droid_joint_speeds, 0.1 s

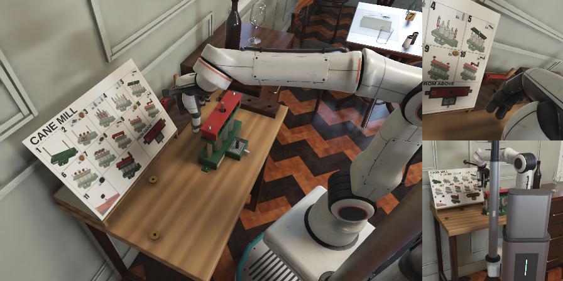R joints -36 -9 106 -53 72 44, 518 218 205, 2 2 -100, 96 -29 2, 69, tips 21 21 177, 34 111 178, 9 112 178, -14 57 93, -31 55 84. Torso joints 379. Camera -29 578 792, 53 -43 -73, -63 -78 0

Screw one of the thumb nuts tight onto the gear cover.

[-0.52, 0.81, -0.46, -0.60, 0.92, 1.39, 0.49, 0.000, 0.000, 0.000, 0.000, 0.000, 0.000, 0.000, 0.000, 0.000, 0.000, 0.000, 0.000, 0.000, 0.000, 0.000, 0.000]
